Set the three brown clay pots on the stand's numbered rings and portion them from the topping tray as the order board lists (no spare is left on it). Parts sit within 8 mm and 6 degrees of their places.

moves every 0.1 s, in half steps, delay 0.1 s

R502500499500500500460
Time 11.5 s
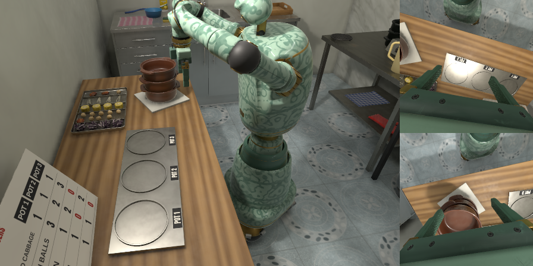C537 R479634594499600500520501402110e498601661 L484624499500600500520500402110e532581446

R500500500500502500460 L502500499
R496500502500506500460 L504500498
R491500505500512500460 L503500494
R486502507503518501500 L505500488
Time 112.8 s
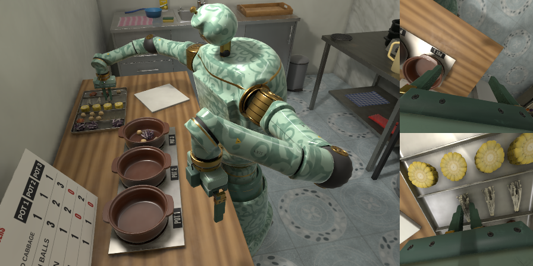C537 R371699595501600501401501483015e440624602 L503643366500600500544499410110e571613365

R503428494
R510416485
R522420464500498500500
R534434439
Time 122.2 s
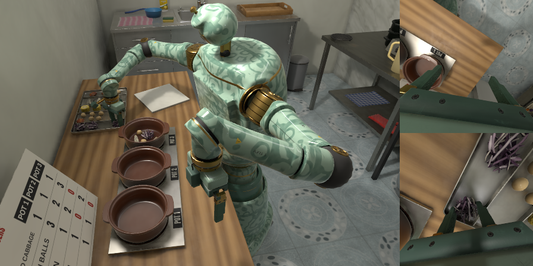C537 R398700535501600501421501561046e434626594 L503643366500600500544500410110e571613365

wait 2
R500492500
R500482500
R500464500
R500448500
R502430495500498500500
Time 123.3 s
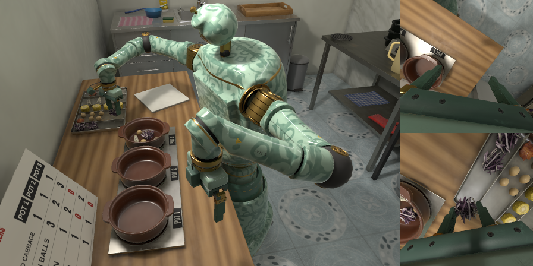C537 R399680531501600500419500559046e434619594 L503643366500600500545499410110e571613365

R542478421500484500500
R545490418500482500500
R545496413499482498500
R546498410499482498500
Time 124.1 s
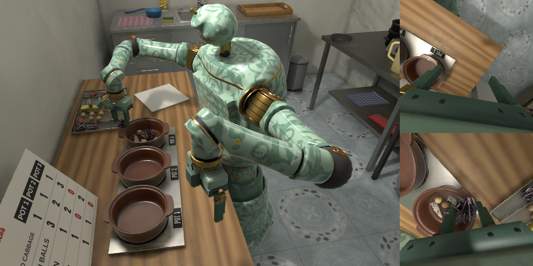C537 R419674492501600502406500534046e420615561 L503643366500600500545499410110e571613365

R545500413498482501500
R545500413498482501500
R545500413499482498500
R545500413499482498500
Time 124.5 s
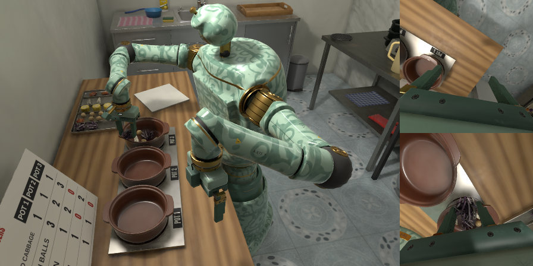C537 R429674472501600501402500521046e420615540 L503643366500600500545499410110e571613365

R545500413498482501500
R545500413498482501500
R546502415498482501500
R544512416498482501500
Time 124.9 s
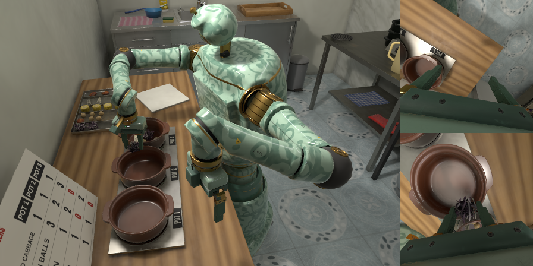C537 R439674452501600502400501507046e425615520 L503643366500600500545499410110e571613365

R540522422497484499500
R531544443497488499500
R518562466498492501500
R506562486
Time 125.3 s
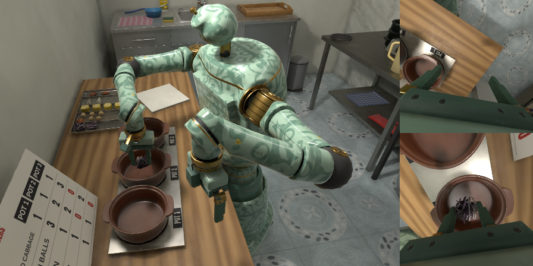C537 R447682438501600502400501496046e432620506 L503643366500600500544499410110e571613365

R501552497
R499542503
R499530503
R498522501
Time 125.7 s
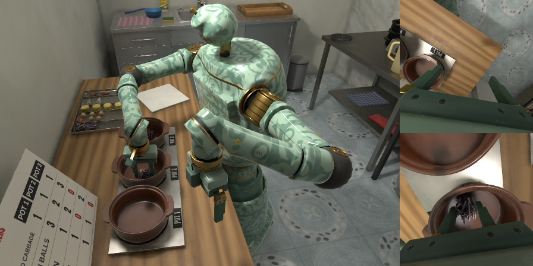C537 R448693437501600501400501495046e432626506 L503643366500600500544499410110e571613365

R498514501
R500508500
hold
hold
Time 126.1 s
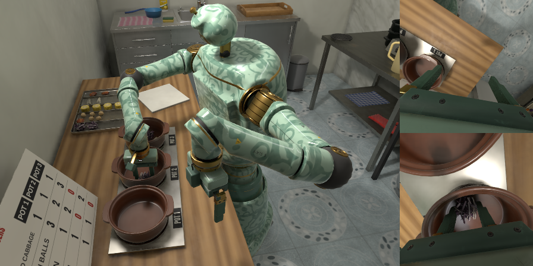C537 R447695436501600501400501495046e432628506 L503643366500600500544500410110e571613365

hold
R501498502500500500509
hold
hold
hold
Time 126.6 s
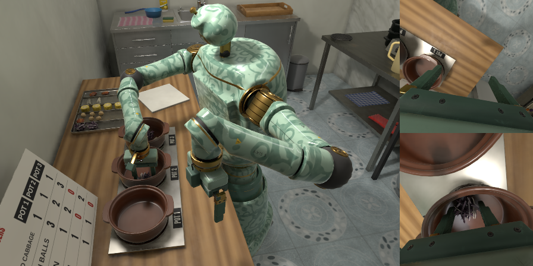C537 R447695437501600501400501495055e432628506 L503643366500600500545500410110e571613365

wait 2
R500490500
R500480500
R501462502
R499446503
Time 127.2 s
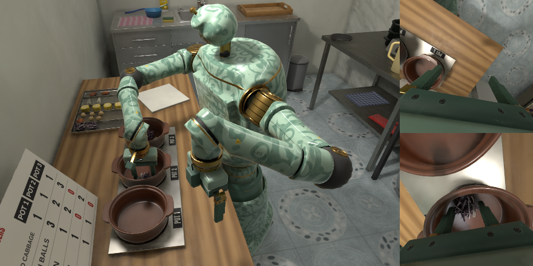C537 R447692436501600501400501495055e432625506 L503643366500600500545500410110e571613365

R496428509500498500500
R490420519500496500497
R469440544500490500508
R449466565500486500497e467480570
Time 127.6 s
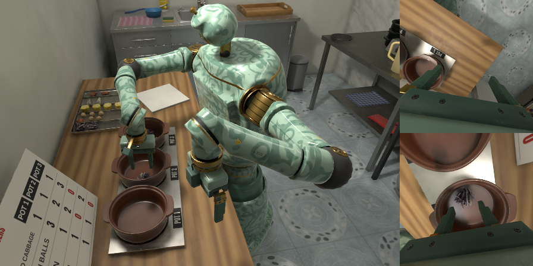C537 R445677440500600501400500492052e429615512 L503643366500600500544500410110e571613365

R439484577502484499500
R435492582502482499500
R435498582502482499497
R435500582502484499500
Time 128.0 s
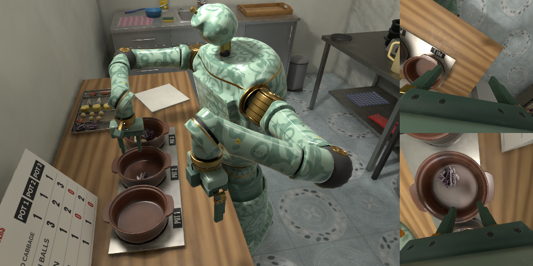C537 R432673457500600501402500480046e422612530 L503643366500600500544500410110e571613365

R435500582500484500497
R436500581500482500500
R438500580503482501497
R440500579503484501500
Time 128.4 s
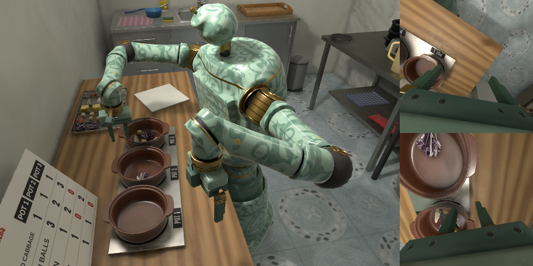C537 R417674475500600500406501467040e420611548 L503643366500600500544500410110e571613365

R439502582500484500497
R437502583500482500500
R437502583503482501497
R438500580503484501500
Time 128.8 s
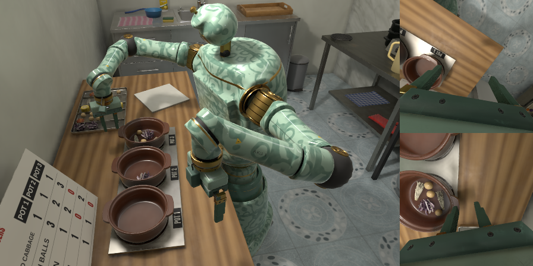C537 R403674493500600501411501454034e422611564 L503643366500600500544500410110e571613365

R438500580500484500500
R438500580500482500500
R441500581501482502500
R441500581501484502500
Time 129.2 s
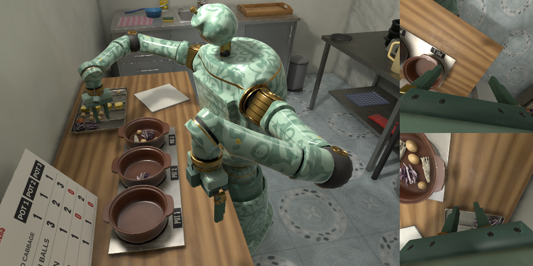C537 R390674511500600501418501443034e425611575 L503643366500600500544500410110e571613365

R438500580500484500503
R437498578500482500500
R437504578503482501497
R437512578503484501500
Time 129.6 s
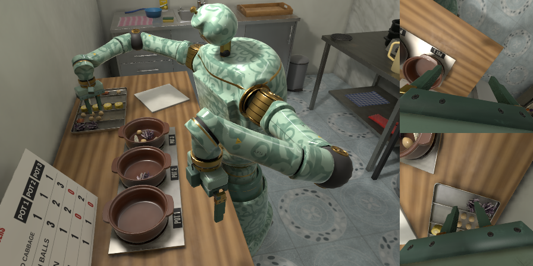C537 R376675529500600500426501432037e427612580 L503643366500600500544500410110e571613365

R438528576501484502500
R445544567501486502500
R463558546501490502500
R483564523501494502500
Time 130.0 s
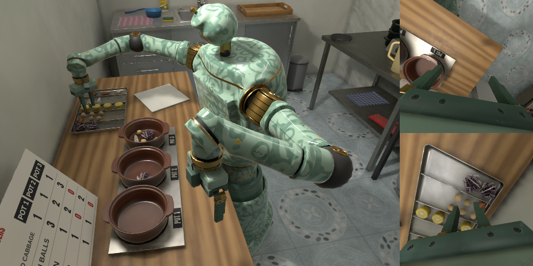C537 R363682544500600501434501425034e425617579 L503643366500600500544499410110e571613365

R493556508501498502503
R499544503
R501532502500500500497
R503520501
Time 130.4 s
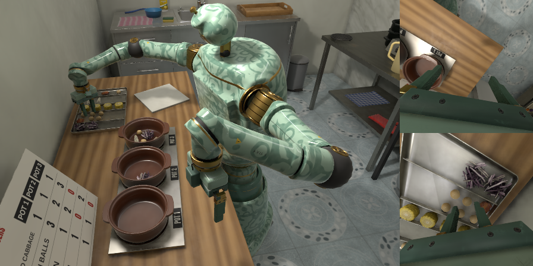C537 R362694546500600501436501424037e425622577 L503643366500600500544500410110e571613365

R502508499
hold
hold
hold
hold
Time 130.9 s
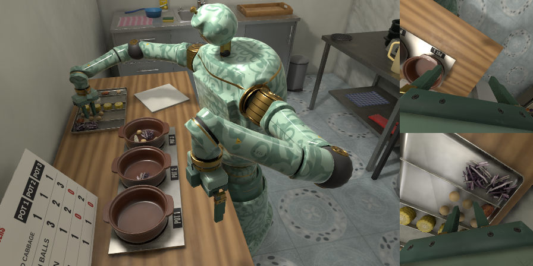C537 R362696546500600501436501424032e425622577 L503643366500600500544499410110e571613365

R500500500
R500504500
R500506500
R502508499
R502508499
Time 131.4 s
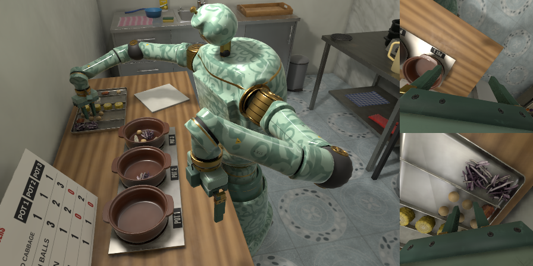C537 R362697546500600501435501424032e425623577 L503643366500600500544499410110e571613365

R502508499
R502508499
R502510499
R502510499
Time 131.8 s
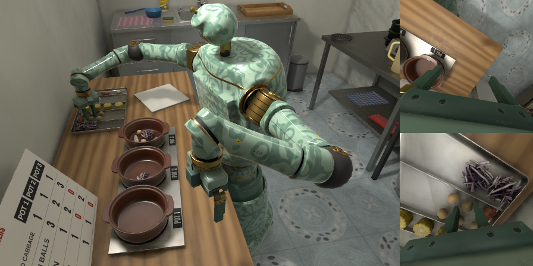C537 R362699546500600501435501424032e424624576 L503643366500600500544499410110e571613365

R502508499
R500504500
R500502500
hold
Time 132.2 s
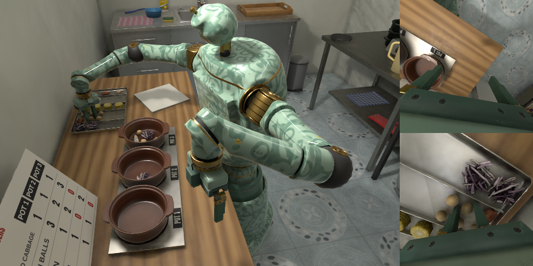C537 R362701546500600501436501424032e424625576 L503643366500600500544499410110e571613365

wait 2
R501498502501500502497
R501498502501500502508
R500498500500500500497
hold
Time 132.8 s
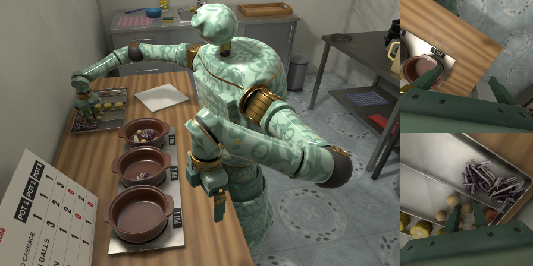C537 R362701546499600502436501424029e424625576 L503643366500600500544499410110e571613365

R502500499500500500497
hold
R501500502498500501497
hold
